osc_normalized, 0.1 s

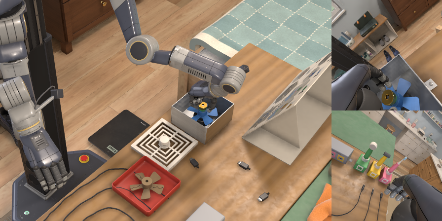R 386 -356 303, 0 0 -100, 96 -29 0, 62, tips 14 8 125, 21 85 125, 4 86 125, -12 86 122, -28 88 109. L 469 266 84, 0 0 -100, 99 -15 0, 39, tips 15 -20 124, 24 -73 126, 6 -74 125, -10 -41 66, -22 -39 59. Base. Camera 1098 -906 1465, -38 57 -73, 82 58 2

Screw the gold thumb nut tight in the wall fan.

[0.000, 0.000, 0.000, 0.000, 0.000, 0.000, -0.30, 0.000, 0.000, 0.000, 0.000, 0.000, 0.000, 0.000, 0.000, 0.000, 0.000, 0.000, 0.000, 0.000, 0.000, 0.000, 0.000, 0.000, 0.000, 0.000, 0.000, 0.000, 0.26, -0.001, -0.013, 0.006, 0.000, 0.023, 0.000, 0.000, 0.013, 0.000, 0.000, 0.000, 0.000, 0.000, 0.000, 0.000, 0.000, 0.000, 0.000]
